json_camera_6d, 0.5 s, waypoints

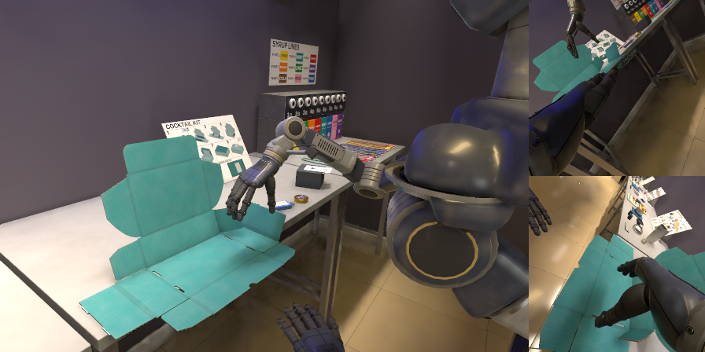R -22 92 858, -11 96 26, -70 11 -70, 96, tips 22 -6 125, 21 107 124, 4 108 125, -13 111 121, -29 105 101. L 95 355 624, -16 69 71, 22 72 -66, 29, tips 56 -104 74, 27 -143 97, 4 -153 102, -18 -145 97, -40 -123 85. Base. Camera 1368, 4 -95 -31
{"right": {"position": [-0.022, 0.092, 0.858], "rotation": [0.701, 0.257, -0.665, -0.705, 0.107, -0.701], "gripper": 0.096, "thumb": [0.022, -0.006, 0.125], "index": [0.021, 0.107, 0.124], "middle": [0.004, 0.108, 0.125], "ring": [-0.013, 0.111, 0.121], "little": [-0.029, 0.105, 0.101]}, "left": {"position": [0.095, 0.355, 0.624], "rotation": [0.963, -0.046, 0.266, 0.216, 0.723, -0.656], "gripper": 0.029, "thumb": [0.056, -0.104, 0.074], "index": [0.027, -0.143, 0.097], "middle": [0.004, -0.153, 0.102], "ring": [-0.018, -0.145, 0.097], "little": [-0.040, -0.123, 0.085]}, "base": [0.000, 0.000, 0.000]}

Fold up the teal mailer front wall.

{"right": {"position": [-0.020, 0.091, 0.858], "rotation": [0.701, 0.258, -0.665, -0.705, 0.105, -0.702], "gripper": 0.096, "thumb": [0.015, -0.012, 0.123], "index": [0.021, 0.106, 0.124], "middle": [0.004, 0.107, 0.126], "ring": [-0.013, 0.107, 0.122], "little": [-0.028, 0.105, 0.102]}, "left": {"position": [0.097, 0.355, 0.625], "rotation": [0.963, -0.043, 0.267, 0.215, 0.722, -0.657], "gripper": 0.029, "thumb": [0.056, -0.105, 0.074], "index": [0.027, -0.144, 0.098], "middle": [0.005, -0.153, 0.102], "ring": [-0.017, -0.145, 0.097], "little": [-0.040, -0.123, 0.085]}, "base": [0.018, 0.035, -0.076]}
